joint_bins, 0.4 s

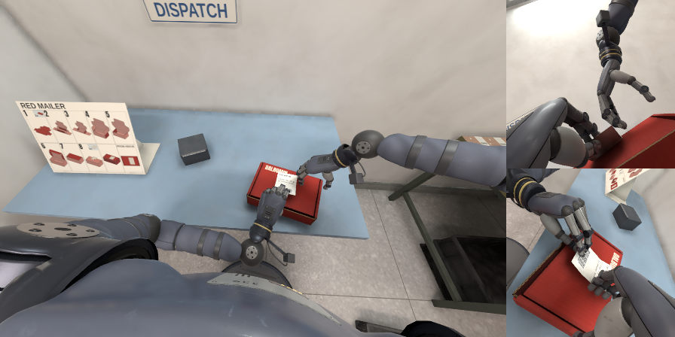R joints 93 43 -115 103 106 -43 -33, 464 -120 914, -7 -15 -99, 11 98 -15, 66, tips 15 7 124, 21 87 125, 4 87 126, -12 88 122, -28 90 109. L joints 19 25 -88 111 -80 -75 96, 410 -21 915, 86 -19 -47, -46 10 -88, 0, tips 16 -39 124, 23 -51 125, 6 -48 124, -10 -43 56, -22 -42 50. Torso joints 740. Base. Camera 120 17 1441, 56 14 -82, 24 -97 0

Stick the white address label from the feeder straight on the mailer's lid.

127 131 123 128 128 132 123 174 128 128 128 128 128 128 128 128 128 128 128 128 128 128 128 128 128 128 129 128 128 127 0 128 128 128 128 128 128 128 128 128 128 128 128 128 128 128 127 128 128 128
